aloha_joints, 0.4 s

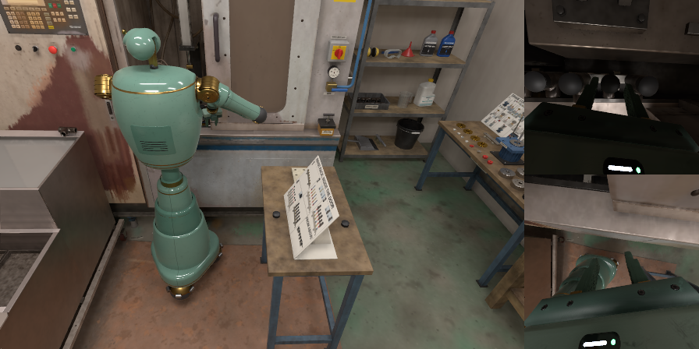R joints 25 55 -52 138 69 -102 77, 322 -201 1036, 32 13 -94, 37 -93 0, 46. L joints 58 -5 -59 65 62 -104 79, 546 -47 1057, 35 -6 -94, -15 -99 1, 46. Torso joints 496. Base. Camera -1435 -445 1991, 79 -4 -61, -2 -100 3
[1.005, -0.080, -1.036, 1.143, 1.088, -1.818, 1.377, 0.42, 0.431, 0.962, -0.909, 2.412, 1.202, -1.783, 1.341, 0.42, 0.496, 0.000, 0.000, 0.000]

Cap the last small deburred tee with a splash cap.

[0.947, -0.017, -0.999, 1.457, 1.235, -2.139, 1.628, 0.42, 0.431, 0.961, -0.909, 2.413, 1.202, -1.784, 1.343, 0.42, 0.496, 0.000, 0.000, 0.000]
